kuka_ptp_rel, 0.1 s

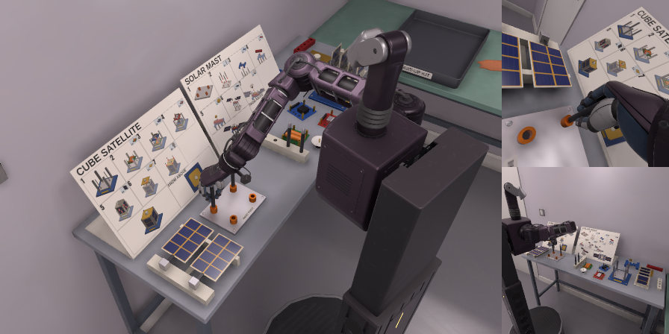R joints 88 3 -117 103 41 -45 72, 400 168 74, 0 0 -100, 57 82 0, 6, tips 11 29 105, 20 50 106, 5 47 105, -9 36 47, -18 35 43. Torso joints 733. Base. Camera -336 673 1099, 52 -46 -71, -66 -75 0

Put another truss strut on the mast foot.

GRIP(16.8)
SET_thumb({thumb_x 0.4, thumb_y -4.6, thumb_z -0.2})
SET_index({index_x 0.4, index_y 4.1, index_z -0.4})
SET_middle({middle_x 0.0, middle_y 4.2, middle_z 0.1})
